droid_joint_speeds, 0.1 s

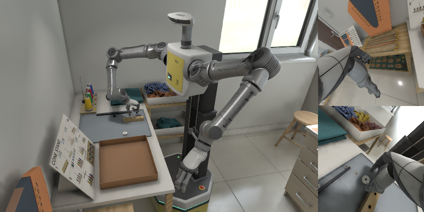R joints 66 56 -107 106 -78 70 54, 327 -251 46, 0 -7 -100, -100 -4 0, 26, tips 14 21 134, 16 80 135, 7 47 80, -11 44 72. L joints 35 122 -77 111 -113 15 -124, 378 619 213, 0 0 -100, -92 -40 0, 104, tips 9 10 133, 25 -112 135, 6 -113 135, -11 -113 131. Torso joints 771. Base. Camera 784 1188 948, -37 -79 -49, -91 42 2

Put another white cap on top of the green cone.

[-0.11, -0.09, -0.02, -0.16, -0.05, -0.06, -0.07, 0.75, 0.000, 0.000, 0.000, 0.000, 0.000, 0.000, 0.000, 0.000, 0.000, 0.000, 0.000, 0.000, 0.00, 0.00, 0.00, 0.00, 0.00, -0.01, 0.00, 0.00, 0.000, 0.000, 0.000, 0.000, 0.000, 0.000, 0.000, 0.000, 0.000, 0.000, 0.000, 0.000, 0.000, 0.000, 0.000, 0.00]
